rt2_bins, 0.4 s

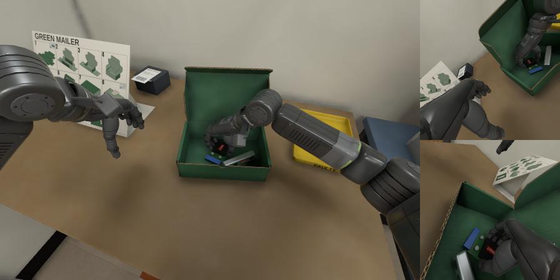R 561 -30 800, 3 -2 -100, 46 89 0, 46, tips 15 14 125, 21 75 126, 4 75 125, -13 74 122, -28 75 109. L 473 197 942, 0 0 -100, -97 26 0, 83, tips 15 2 124, 21 -96 125, 4 -96 125, -12 -97 121, -28 -97 106. Base. Head 0 37. Camera 164 1 1262, 69 0 -73, 0 -100 0

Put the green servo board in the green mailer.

0 128 128 128 128 128 128 91 128 122 128 128 136 128 128 135 128 128 137 128 128 138 128 128 128 128 128 128 128 34 128 128 128 128 128 128 128 128 128 128 128 128 128 128 128 128 128 128 128 128
